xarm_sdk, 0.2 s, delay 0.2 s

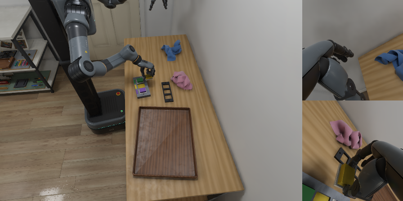R 395 -323 104, 2 -27 -96, 99 -14 6, 23, tips 15 19 124, 26 71 125, 6 45 63, -14 42 57. L 589 146 311, 0 0 -100, -100 0 0, 96, tips 17 13 122, 29 -106 123, 6 -107 125, -18 -107 121. Base. Camera 209 -1118 953, 14 57 -81, 97 -25 -1
right.set_servo_cartesian([394.9, -323.2, 104.0, 176.2, 15.4, 81.1])
right.set_gripper_position(201)
right.move_thumb(14.8, 18.8, 123.5)
right.move_index(25.7, 71.0, 124.8)
right.move_middle(5.6, 45.0, 63.0)
right.move_ring(-13.5, 42.5, 56.5)
left.set_servo_cartesian([588.5, 146.0, 311.2, 179.9, 0.0, -90.0])
left.set_gripper_position(850)
left.move_thumb(16.9, 12.6, 122.0)
left.move_index(29.1, -106.0, 123.5)
left.move_middle(5.6, -106.9, 124.6)
left.move_ring(-18.0, -107.0, 121.0)
base.move(0.0, 0.0, 0.0)

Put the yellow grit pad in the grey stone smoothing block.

right.set_servo_cartesian([358.4, -326.4, 91.0, 176.6, 15.3, 76.4])
right.set_gripper_position(70)
right.move_thumb(19.0, 38.2, 119.9)
right.move_index(23.7, 52.3, 119.7)
right.move_middle(5.6, 45.0, 62.9)
right.move_ring(-13.4, 42.5, 56.5)
left.set_servo_cartesian([588.4, 146.0, 311.2, 179.9, 0.0, -90.0])
